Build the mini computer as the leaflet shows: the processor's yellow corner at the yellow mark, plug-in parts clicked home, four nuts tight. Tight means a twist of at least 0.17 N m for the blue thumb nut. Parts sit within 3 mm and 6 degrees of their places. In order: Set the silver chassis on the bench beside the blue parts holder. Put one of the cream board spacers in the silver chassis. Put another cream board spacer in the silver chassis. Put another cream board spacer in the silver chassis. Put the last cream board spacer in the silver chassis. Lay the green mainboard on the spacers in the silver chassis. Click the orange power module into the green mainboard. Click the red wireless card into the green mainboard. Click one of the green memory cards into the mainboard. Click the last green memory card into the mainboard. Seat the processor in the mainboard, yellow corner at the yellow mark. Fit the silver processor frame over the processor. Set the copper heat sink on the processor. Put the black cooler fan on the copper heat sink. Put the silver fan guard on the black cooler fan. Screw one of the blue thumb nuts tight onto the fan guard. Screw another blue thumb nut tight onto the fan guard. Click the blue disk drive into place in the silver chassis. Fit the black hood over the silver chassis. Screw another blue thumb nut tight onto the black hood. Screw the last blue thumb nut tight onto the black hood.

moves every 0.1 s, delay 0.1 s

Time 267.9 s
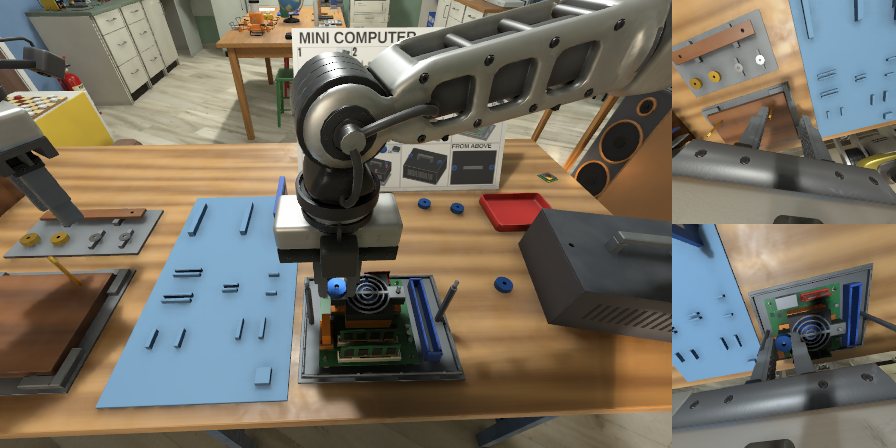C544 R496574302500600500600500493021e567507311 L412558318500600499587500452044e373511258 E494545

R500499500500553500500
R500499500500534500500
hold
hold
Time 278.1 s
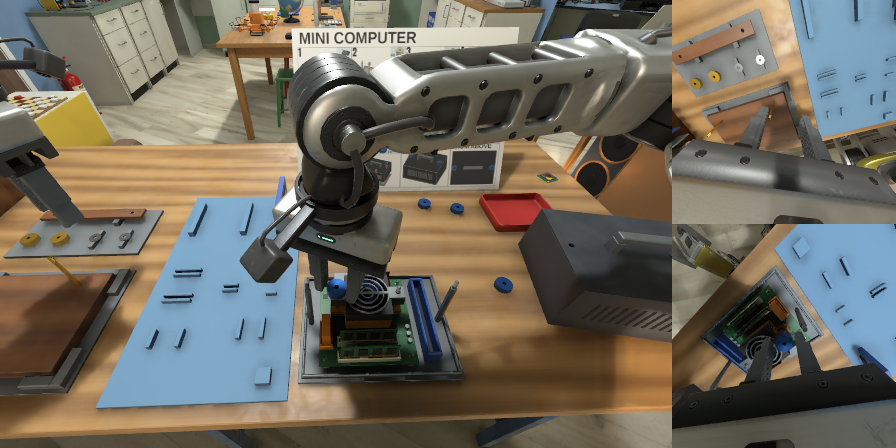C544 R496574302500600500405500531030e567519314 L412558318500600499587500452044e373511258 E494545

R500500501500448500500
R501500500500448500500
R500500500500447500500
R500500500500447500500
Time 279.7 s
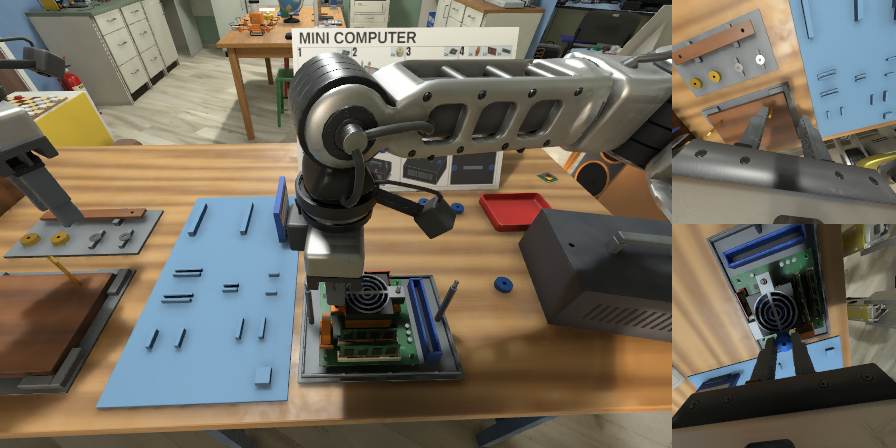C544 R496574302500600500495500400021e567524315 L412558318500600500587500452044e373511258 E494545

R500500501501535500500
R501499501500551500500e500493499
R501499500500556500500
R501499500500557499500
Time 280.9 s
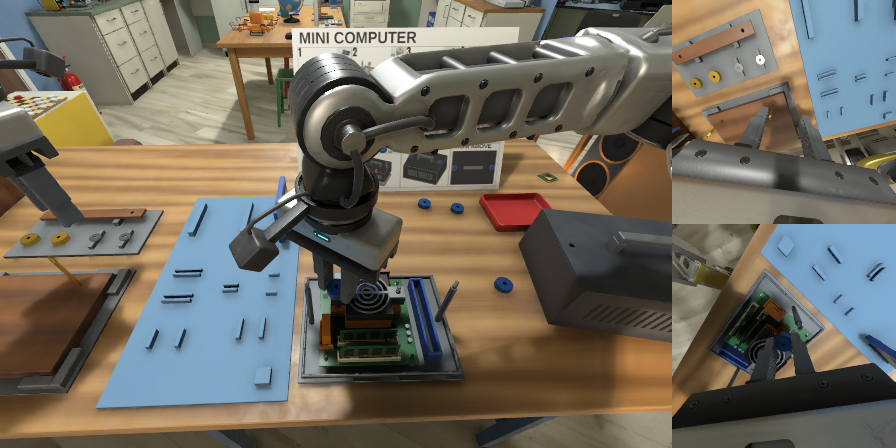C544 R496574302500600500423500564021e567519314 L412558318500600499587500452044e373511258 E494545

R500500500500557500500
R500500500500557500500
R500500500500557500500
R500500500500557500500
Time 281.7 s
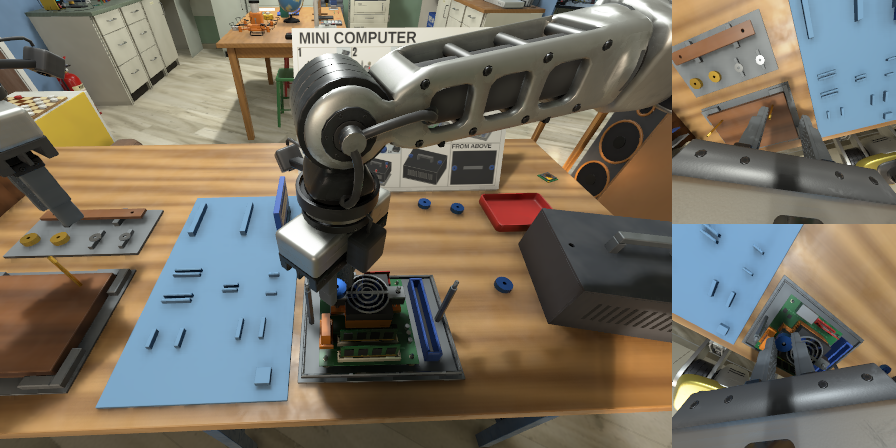C544 R496574302500600500572500570021e567512313 L412558318500600499587500452044e373511258 E494545

R500500500500556500500
R501500500500557500500e500489497
R501500500500557500500
R501500500500557500500
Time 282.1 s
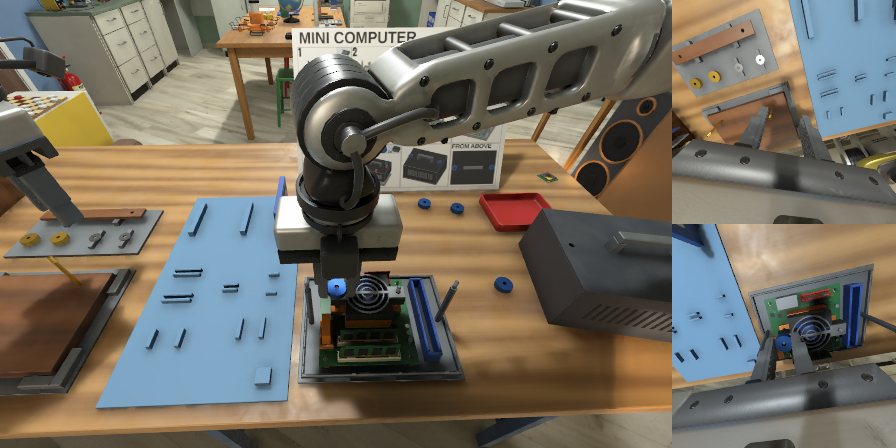C544 R496575302500600501600500494021e567508312 L412558318500600499587500452044e374512258 E494545

R501500500500557500500
R501500500500545500500
R501500500500522500500
R501500500500506500500
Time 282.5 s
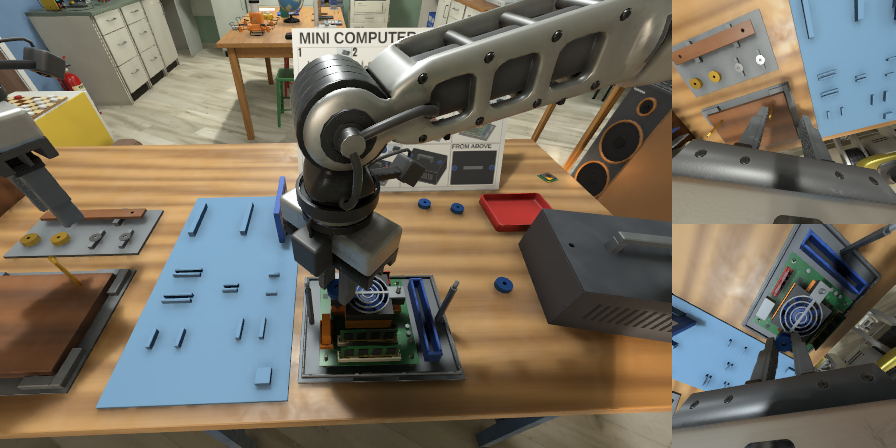C544 R496575302500600501572500431021e566505311 L412558318500600499587500452044e374512258 E494545

hold
hold
R501500500500499500514
R501500500500499500509
hold
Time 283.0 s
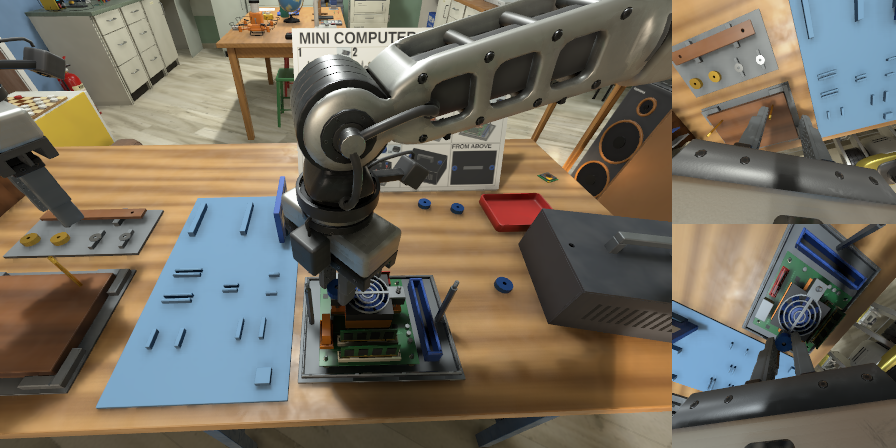C544 R496575302500600501571500429033e566504310 L412558318500600499587500452044e373511258 E494545

hold
R499500500500488500500
R499500500500468500500e500503501
R500500500500453500500
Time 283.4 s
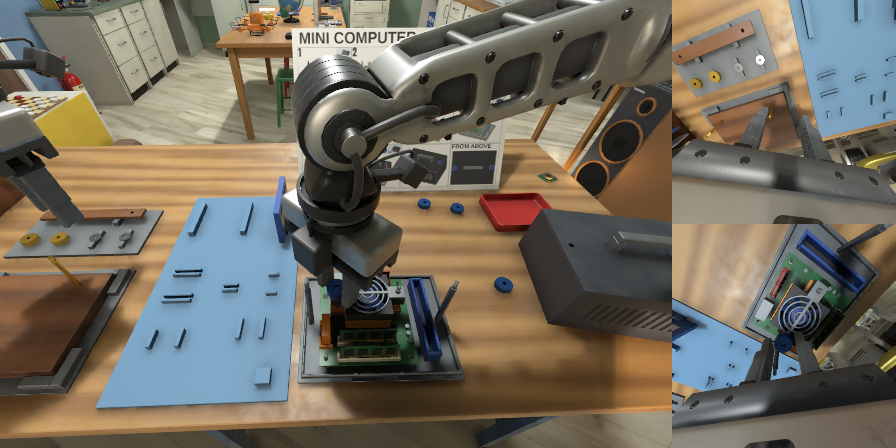C544 R496575302500600501575500434030e566505311 L412558318500600499587500452044e373511258 E494545

R500499500500448500500
R500500500500447500500
R500500500500447500500
R500500500500448500500
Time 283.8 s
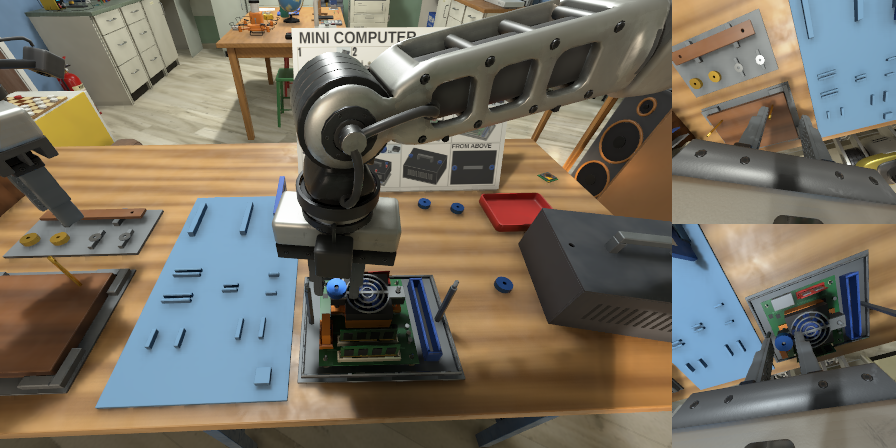C544 R496574302500600500600500501030e567508312 L412558318500600499587500452044e373511258 E494545

R499500501500448500500e500506502
R500500500500447500500
R500500500500447500500
R501500500500447500500
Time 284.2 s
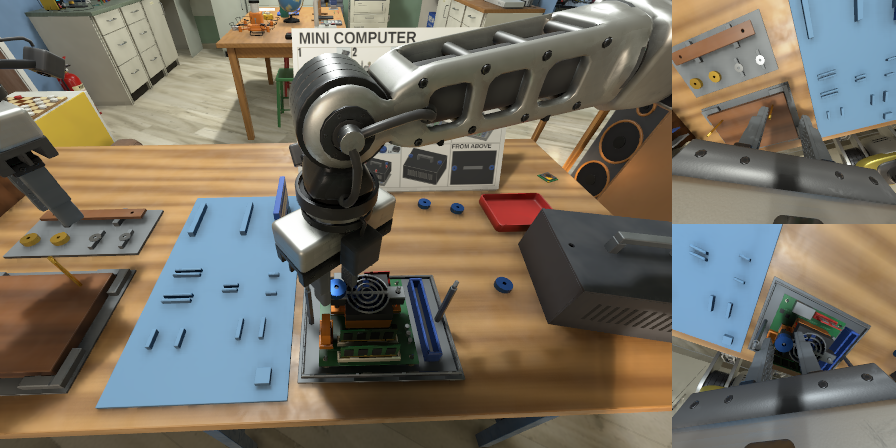C544 R496574302500600500571500571030e567512312 L412558318500600500587500452044e373511258 E494545

R500501500500448500500
R500500500500448500500
R500500500500447500500e500504501
R500500500500447500500
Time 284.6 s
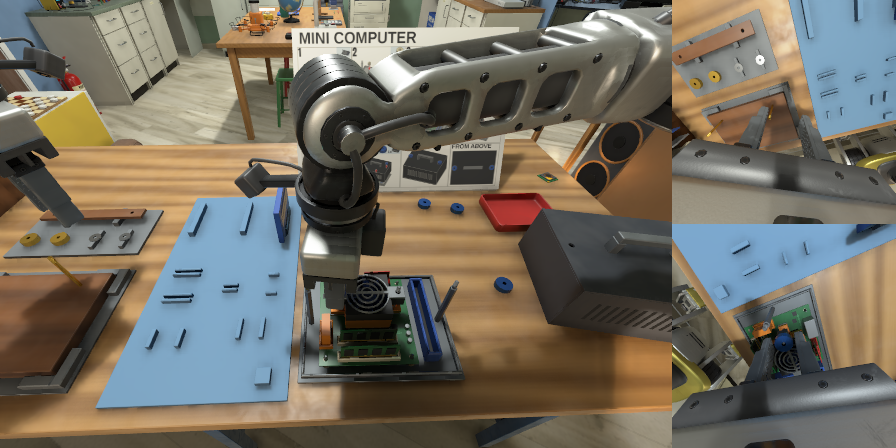C544 R496575302500600500501500600030e567515313 L412558318500600499587500452044e373511258 E494545

R500501500500447500500
R500501500500447500500
R500500500500448500500
R500499500500448500500
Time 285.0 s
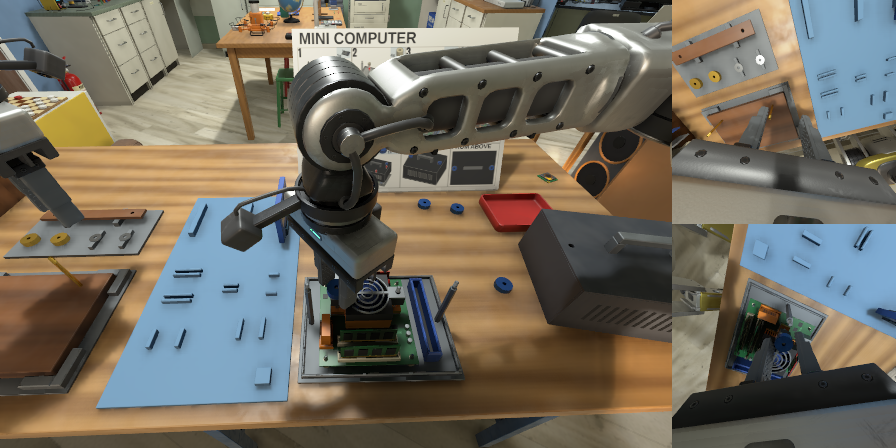C544 R496575302500600500430500572030e567518314 L412558318500600499587500452044e373512258 E494545

R500500500500447500500e500502500
R500500500500447500500
R500500500500447500500
R500500500500448500500
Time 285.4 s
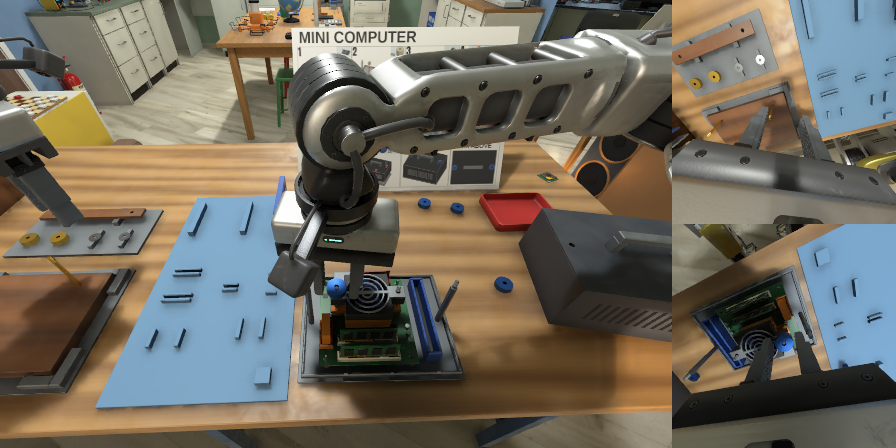C544 R496574302500600500400500502030e567519314 L412558318500600499587500452044e373511258 E494545

R501500500500448500500
R500500500500459500500
R500500500500479500500
hold
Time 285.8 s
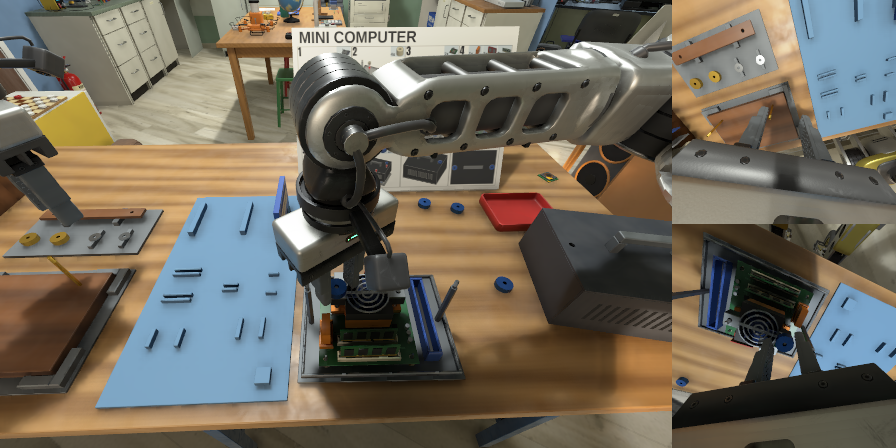C544 R496574302500600500423500437030e567522314 L412557318500600499587500452044e373511258 E494545

hold
R500500500500501500470
hold
R500500500500500500500
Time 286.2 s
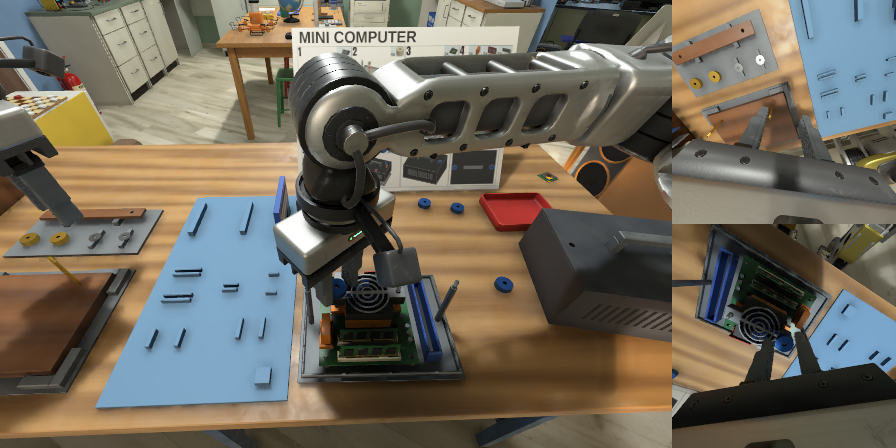C544 R496574302500600500426500433030e567522314 L412558318500600499587500452044e373511258 E494545

hold
R500500500500511499500
R500500500500532499500
R501500500500547500500e501493499
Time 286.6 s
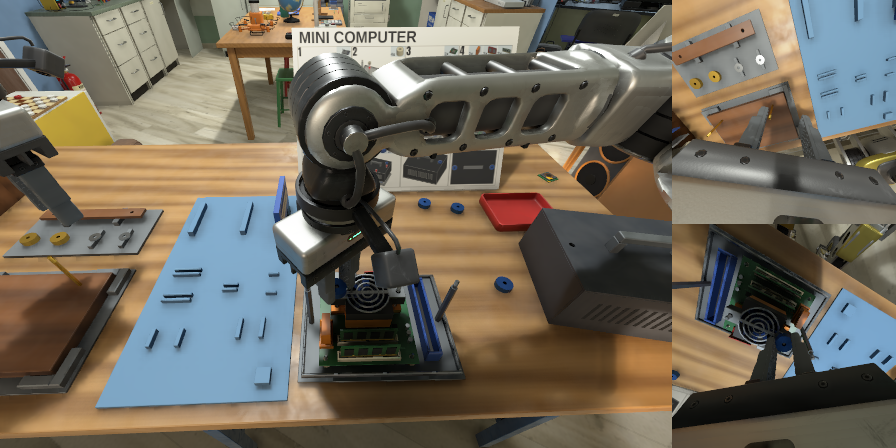C544 R496574302500600500422500437021e567522314 L412558318500600499587500452044e373511258 E494545

R501500500500552500500
R501500500500553500500
R501500500500553500500
R501500500500553500500
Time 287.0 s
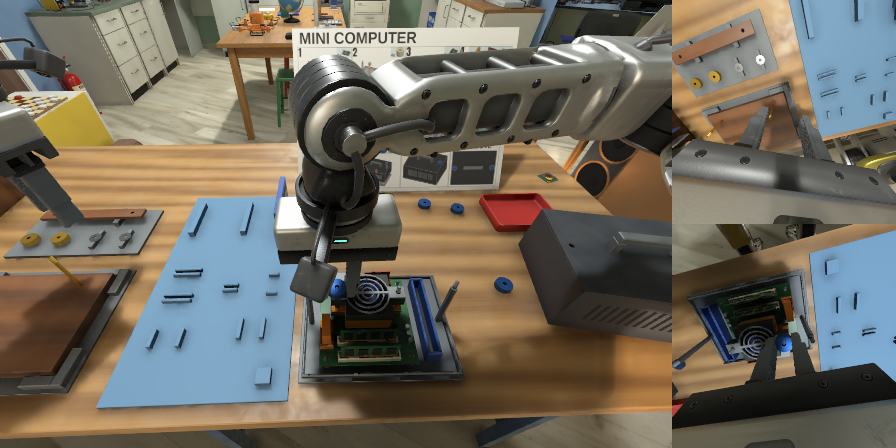C544 R496575302500600500400500505021e567520314 L412558318500600499587500452044e373512258 E494545

R501500501500553500500e500491498
R501500501500552500500
R501500501500552500500
R501500501500553500500
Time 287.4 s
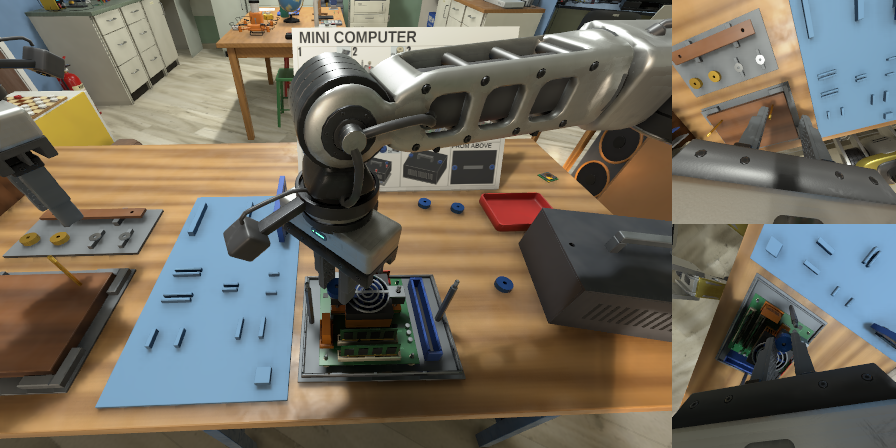C544 R496574302500600500432500573021e567517314 L412558318500600499587500452044e374511258 E494545

R501501501500553500500
R501501501500553500500
R501500501500553500500
R501500500500553500500e500490498
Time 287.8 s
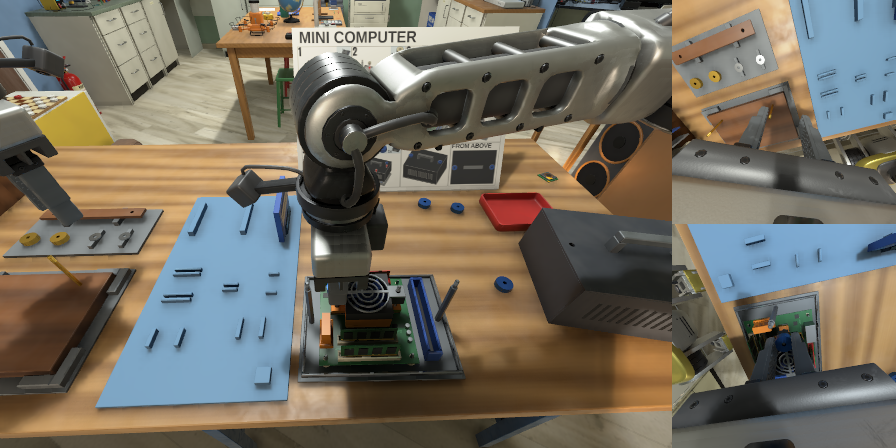C544 R496574302499600500503500600021e567515313 L412557318500600500587500452044e374511258 E494545

R501500500500552500500
R501500500499552500500
R501500500499553500500
R500500500500553500500
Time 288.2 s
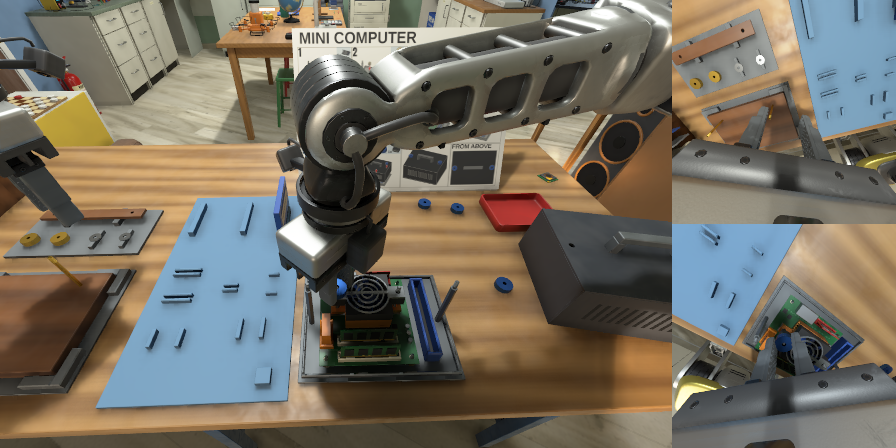C544 R496575302499600500572500570021e567512312 L412558318500600499587500452044e374511258 E494545

R500500500500553500500e498489497
R500500500500553500500
R500500500500552500500
R500500500500552500500
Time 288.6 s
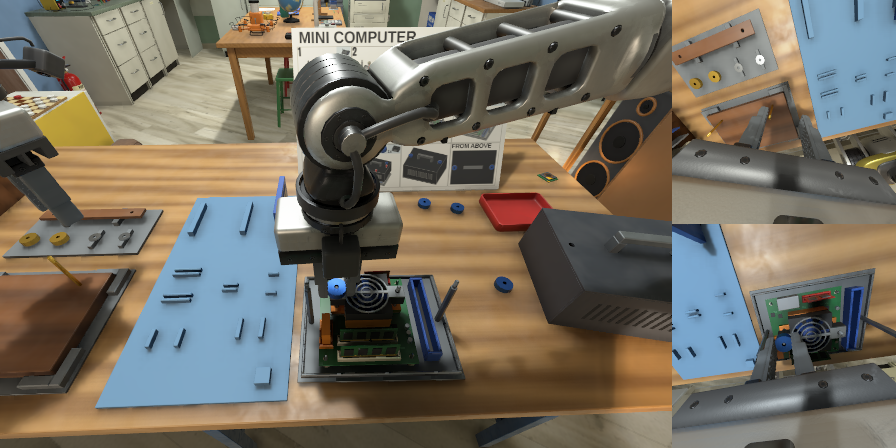C544 R496574302500600501600500499021e567508312 L412558318500600499587500452044e373511258 E494545

R500500500500553500500
R500500500500541500500
R500500500500520500500
hold
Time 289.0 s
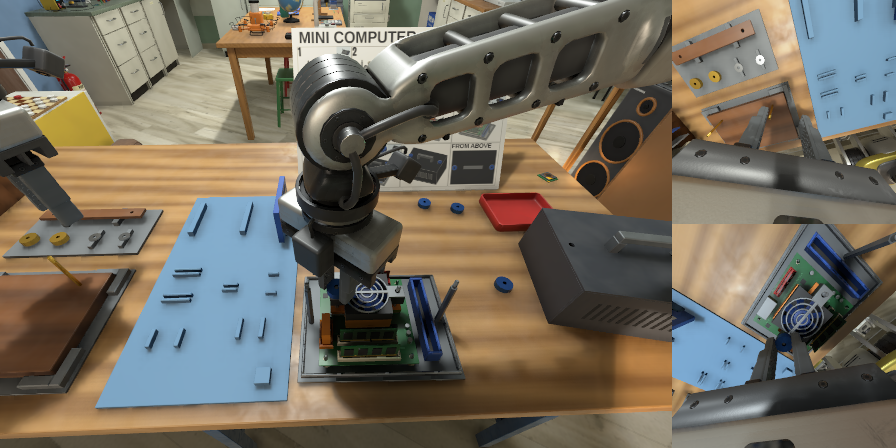C544 R496574302500600501575500434021e566505311 L412558318500600499587500452044e373511258 E494545

R500500500500501500500
hold
hold
R500500500500500500514
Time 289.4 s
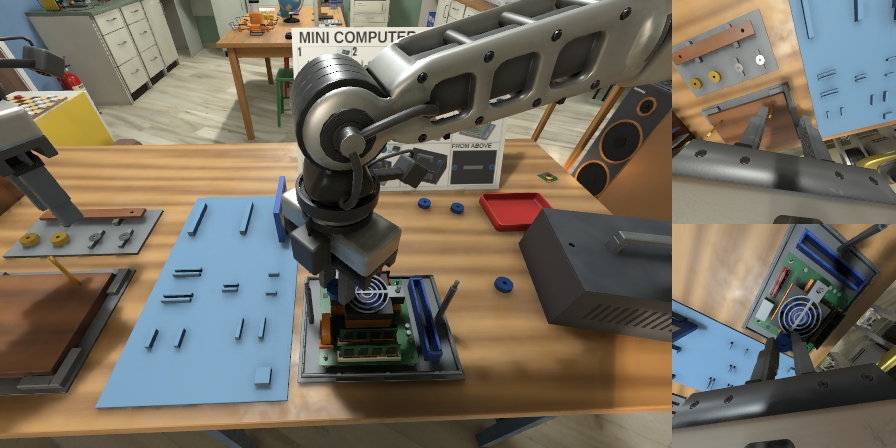C544 R496574302500600501571500430021e566505311 L412558318500600499587500452044e373511258 E494545

R500500500500500500510
hold
hold
R501495501500498500500
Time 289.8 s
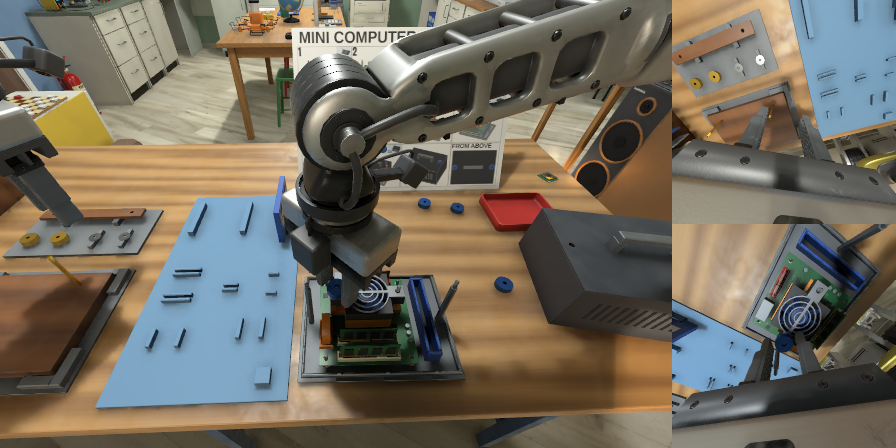C544 R496574302500600501571500430031e566505311 L412558318500600499587500452044e373511258 E494545

R502485502500495500500
R507479507500486500506
R515479514500471500500
R521484520500459500500
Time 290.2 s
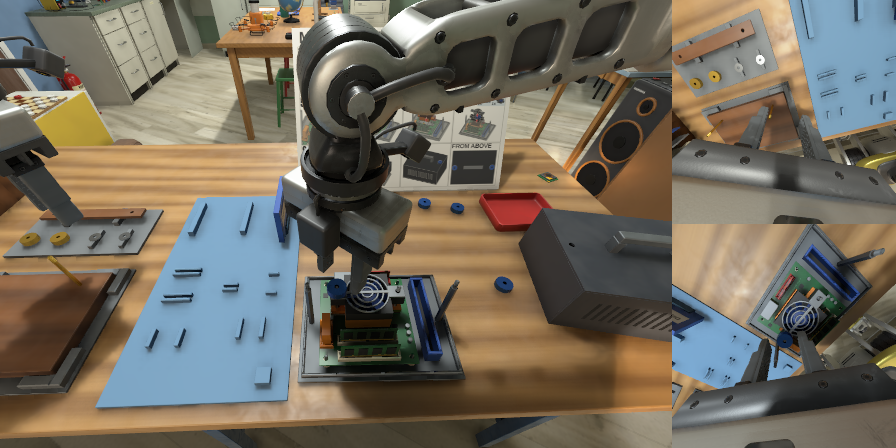C544 R498568304500600501581501442037e569503309 L412558318500600499587500452044e374511258 E494545

R524490522500453500500e525508494
R525496524500451500500
R525500524500450499500
R525503524500450499500
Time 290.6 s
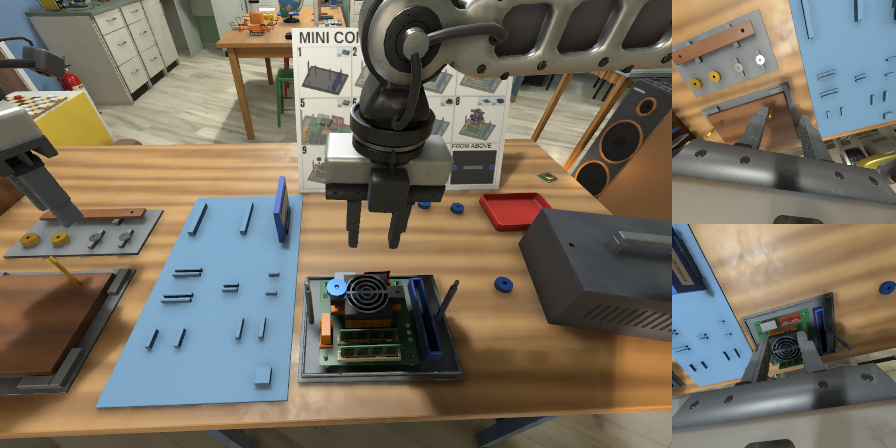C544 R508564314499600500600501507037e579507307 L412558318500600500587500452044e373511258 E494545

R524505525500450500500
R525506525500450500500
R526507525501449500500e516510493
R526508525501449500500
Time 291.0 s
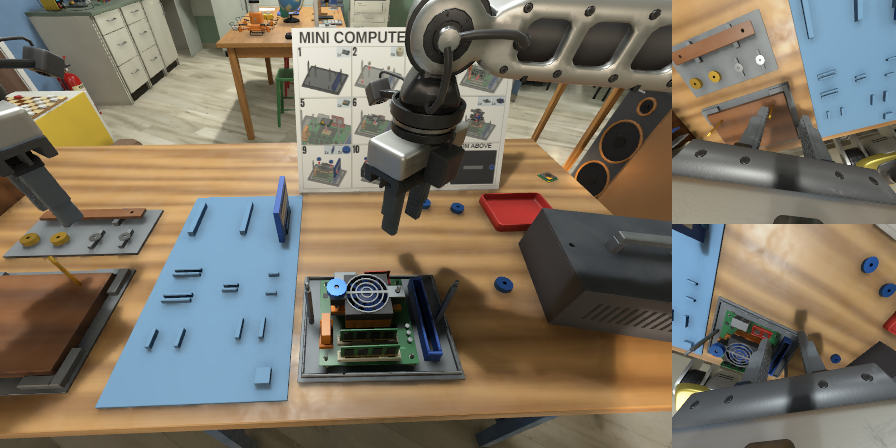C544 R519566325500600500570501572037e587514305 L412558318500600499587500452044e373511258 E494545

R526508524500450500500
R526508524500450500500
R526509524500449500500
R526510525501449500500
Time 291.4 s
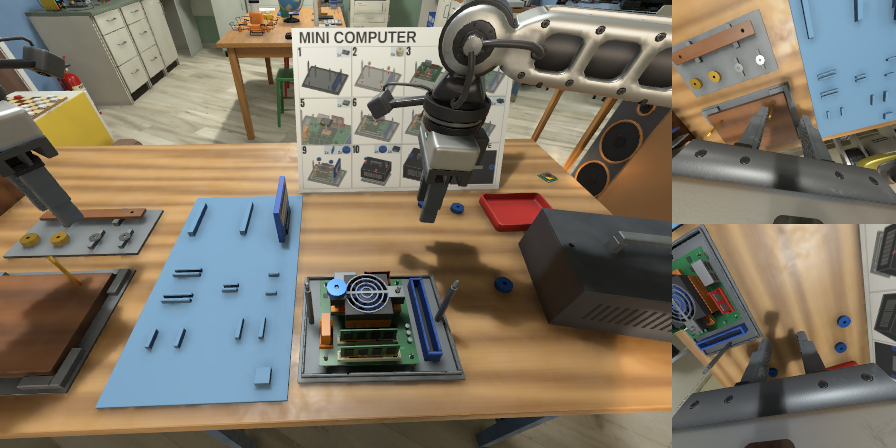C544 R530570335499600499503501600037e594519302 L412558318500600499587500452044e373511258 E494545

R525511525501450500500e508506495
R525511525501450500500e505506497
R525512525500449500500e503505498
R526513524500450499500
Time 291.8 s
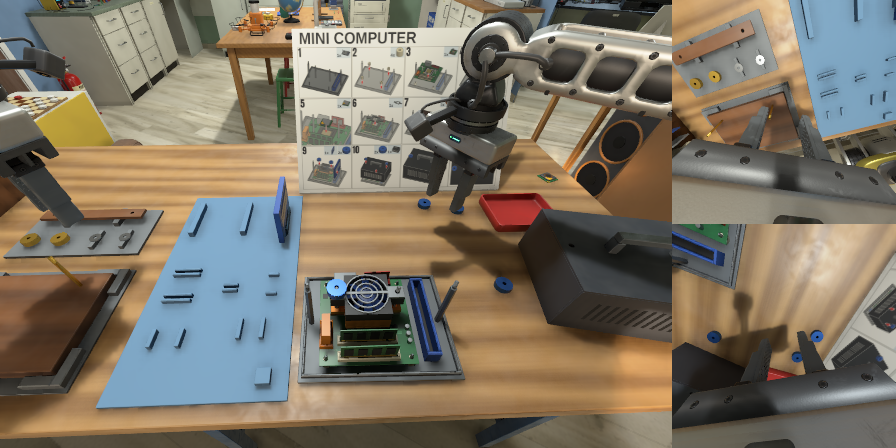C544 R541575346499600500435500576037e597522300 L412558318500600500587500452044e373511258 E494545

R525512523501452500500
R522512521501457500500
R519513519501463500500
R513514514500472500500
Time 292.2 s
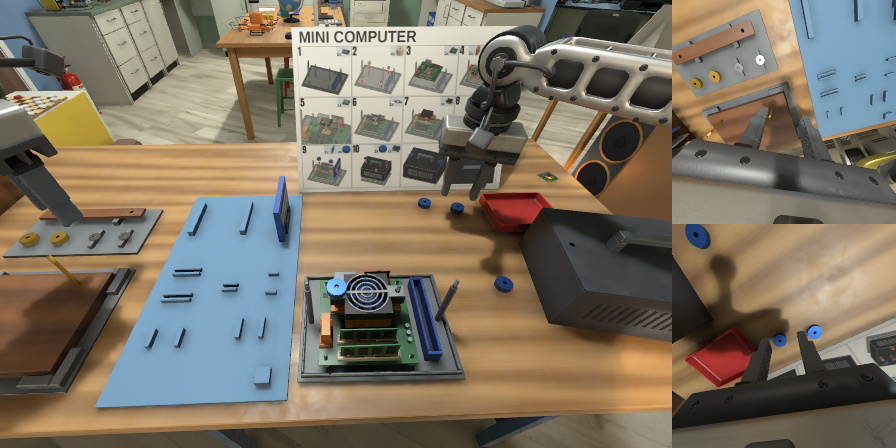C544 R551580355500600500402500519037e598525300 L412557318500600500587500452044e373511258 E494545

R507515508500484500500
R503511504500492499500
R501505501
hold
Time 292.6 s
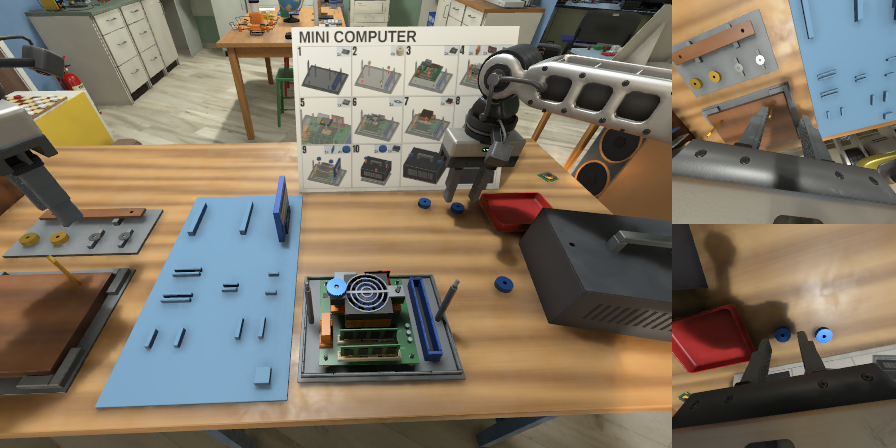C544 R554585359500600499400500497037e597527301 L412557318500600499587500452044e373511258 E494545

hold
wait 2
R501504500
R502509500
R502513500
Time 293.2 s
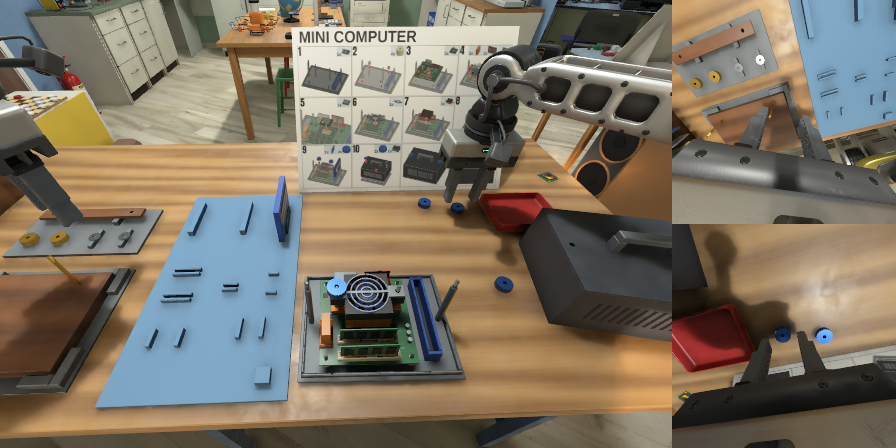C544 R554586358500600499400500497037e597528301 L412557318500600499587500452044e373511258 E494545

R501513499
R500510499
R500506500
R500503500
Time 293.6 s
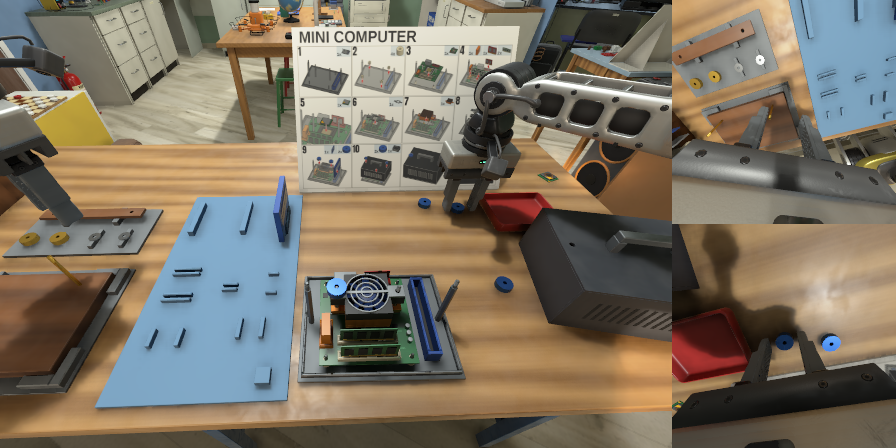C544 R555591358500600499400500497037e597530300 L412557318500600499587500452044e373511258 E494545

hold
R500500500500500500463
R500500500
hold
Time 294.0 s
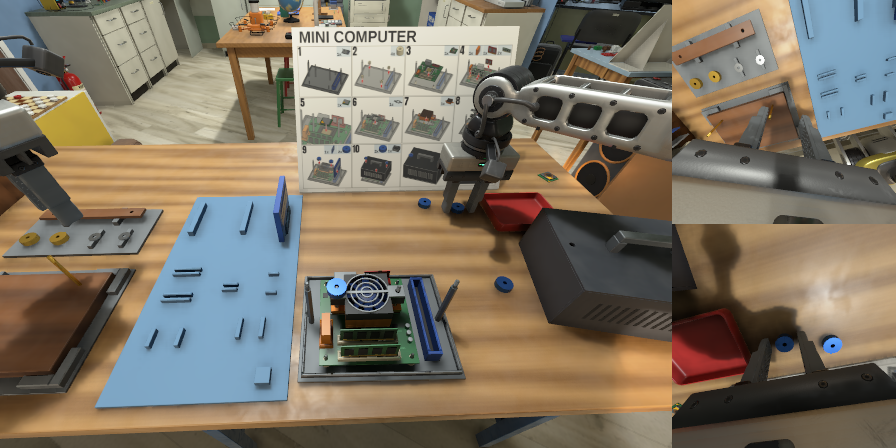C544 R555591358500600499400500497035e597530301 L412557318500600499587500452044e373511258 E494545

hold
hold
hold
R498492497500498500500
R495483493500495500500
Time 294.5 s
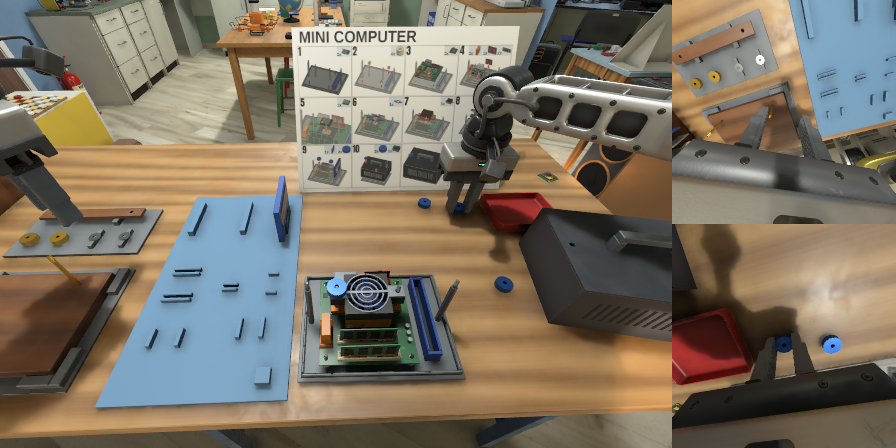C544 R555591358500600499400500497021e597530301 L412557318500600499587500452044e373511258 E494545

R490479486500491500500
R486481480500487500500
R483483476500484500500
R481483475500482500500
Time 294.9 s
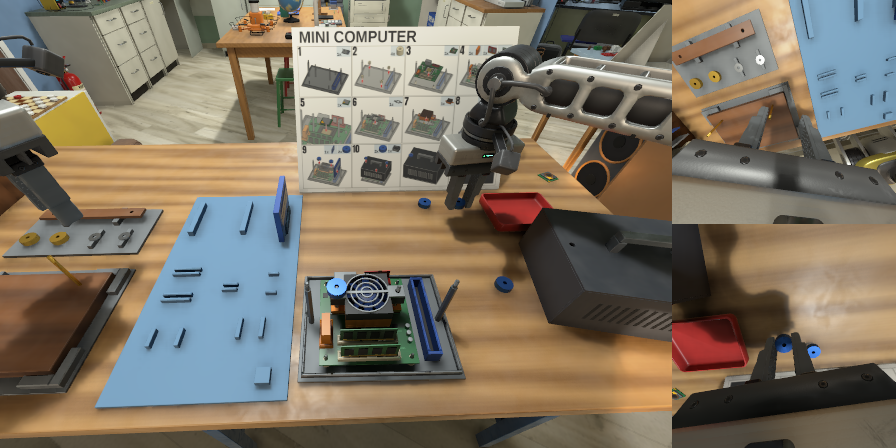C544 R550583351500600500402500482021e599527299 L412557318500600499587500452044e373511258 E494545

R481485473499481500500
R481487473499482500500e503492497
R482488473499482500500e500490499
R481489473499482500500e498493501
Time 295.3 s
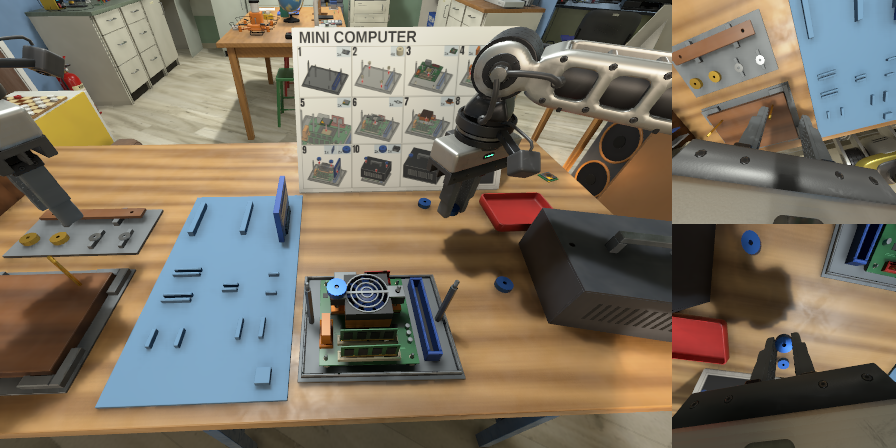C544 R542577340500600500410500456021e600525298 L412557318500600499587500452044e373511258 E494545

R480489472500482500500
R479490472500481500500
R480490472500481500500
R480490472499482500500
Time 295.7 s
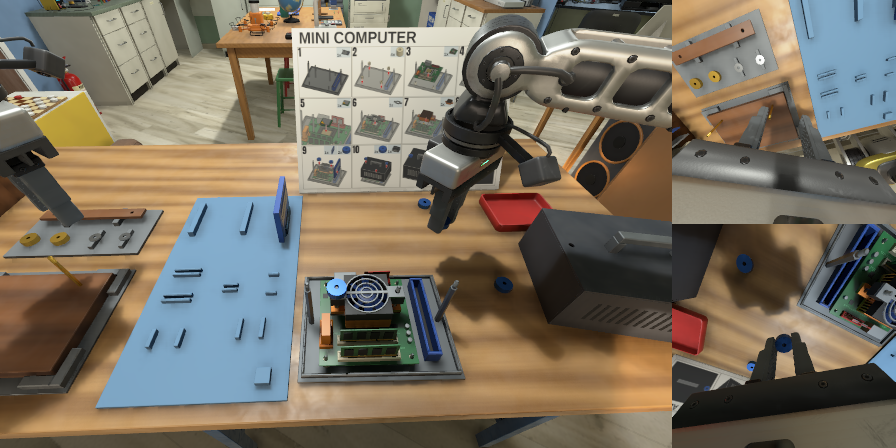C544 R533573328501600500426501433021e599522298 L412558318500600499587500452044e373511258 E494545

R481491472499482500500
R481492473499482500500
R481492473500482500500
R480492473500482500500
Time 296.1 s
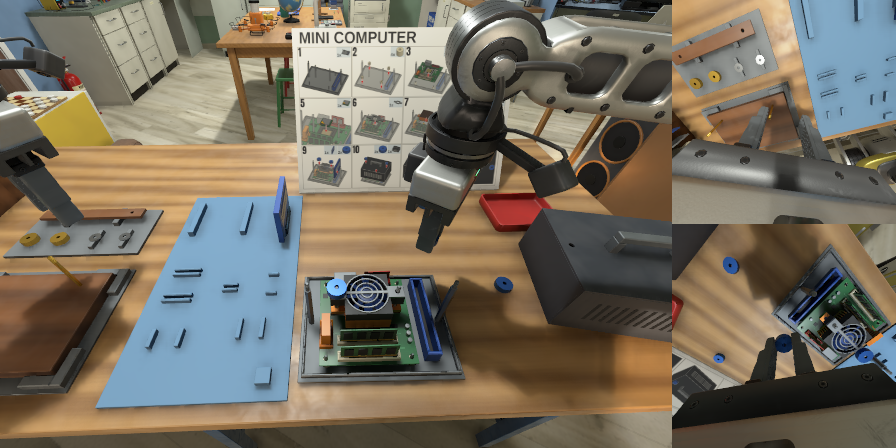C544 R525569316501600500446500416021e596520301 L412558318500600499587500452044e373511258 E494545

R481494474500483500500
R484497476499484500500e488492507
R487501480499486500500e490495506
R489505485500489501500
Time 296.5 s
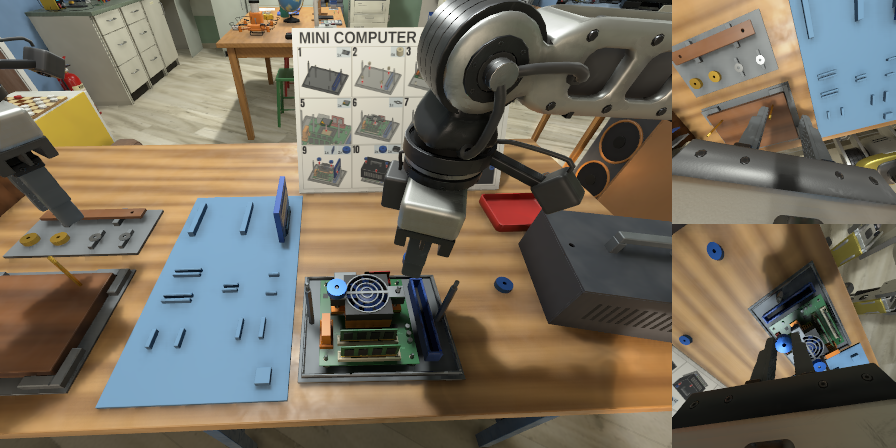C544 R518567305501600500469500405021e590517304 L412558318500600499587500452044e373511258 E494545

R493509491500494501500
R497510496
R499507499
R500503500
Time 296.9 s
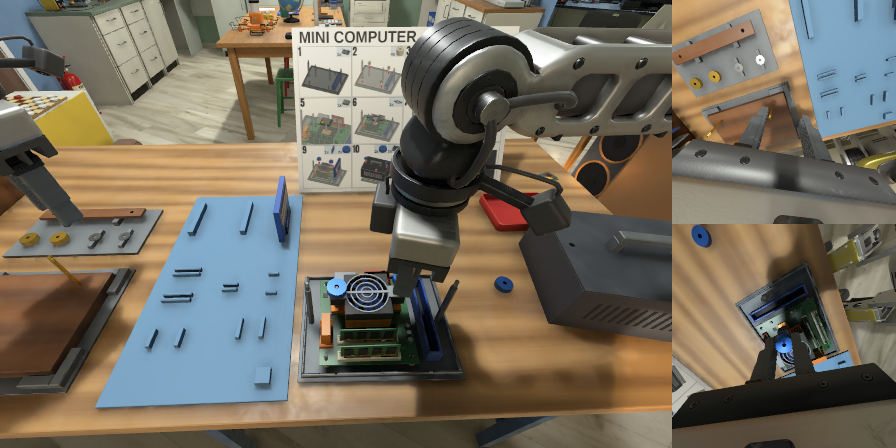C544 R515570302501600500476500403021e587518306 L412557318500600499587500452044e373511258 E494545

hold
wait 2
R500501501
R500503502
R500504501
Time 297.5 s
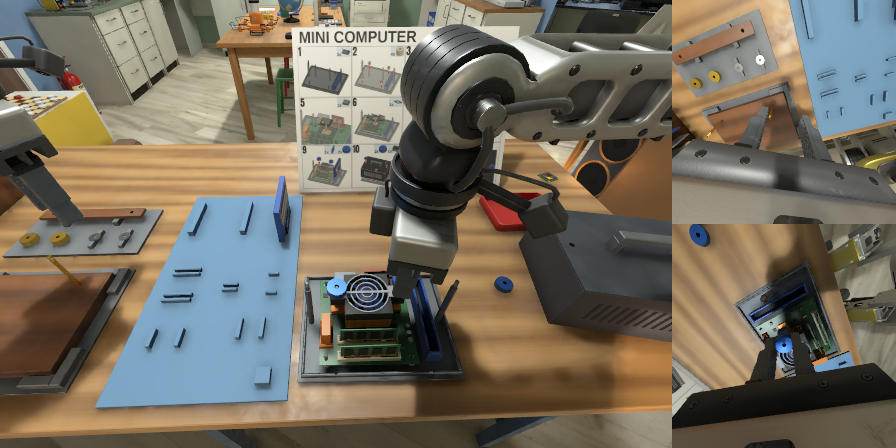C544 R515571302500600500476500403021e587519306 L412557318500600499587500452044e373511258 E494545

R499504500
R499505500
R499505500
R500504500
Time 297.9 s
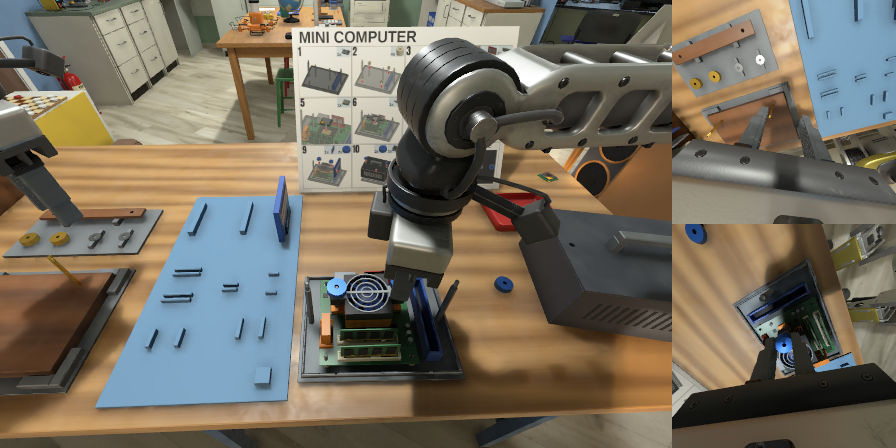C544 R515573302500600500476500403021e587520306 L412557318500600499587500452044e373511258 E494545

hold
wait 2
R500501500
R500503500500504500500
R500503500500523500500
